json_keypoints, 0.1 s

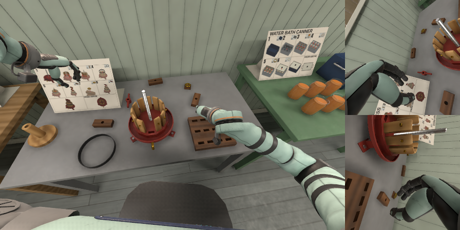R 463 -117 193, 56 -35 -75, 53 85 0, 28, tips 13 20 104, 20 60 105, 5 60 105. L 437 386 366, 7 19 -98, -93 37 0, 27, tips 13 -20 104, 20 -59 105, 5 -59 105. Base. Camera 112 7 645, 59 5 -81, 7 -100 -1
{"right": {"points": [396.0, -74.9, 283.0, 450.2, -137.0, 192.6, 475.5, -96.7, 192.7], "thumb": [12.9, 19.6, 104.3], "index": [19.7, 59.7, 105.1], "middle": [5.4, 59.8, 105.2]}, "left": {"points": [427.8, 362.4, 483.4, 414.9, 394.2, 366.1, 458.2, 376.9, 365.9], "thumb": [12.8, -19.7, 104.3], "index": [19.7, -59.2, 105.4], "middle": [4.9, -58.6, 104.9]}, "base": [0.0, 0.0, 0.000]}

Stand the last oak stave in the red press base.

{"right": {"points": [416.7, -100.3, 272.6, 454.2, -176.4, 184.4, 489.2, -144.1, 184.3], "thumb": [12.6, 19.7, 104.3]}, "left": {"points": [428.0, 362.3, 483.3, 415.2, 394.2, 366.0, 458.3, 377.0, 365.8], "thumb": [12.9, -19.5, 104.3], "index": [19.7, -59.3, 105.3], "middle": [4.9, -58.7, 104.8]}, "base": [0.0, 0.1, 0.000]}
